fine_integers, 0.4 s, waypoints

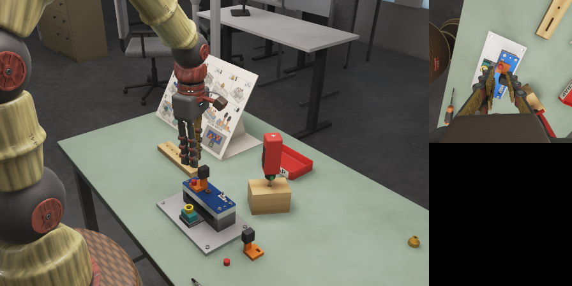R 474 101 179, -1 -1 -100, 96 29 -1, 24. Camera -100 -562 735, 60 61 -51, 71 -70 0
47424,10146,17906,-18646,-25229,151,2372

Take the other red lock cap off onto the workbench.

47389,10140,11027,-18539,-25307,108,2372
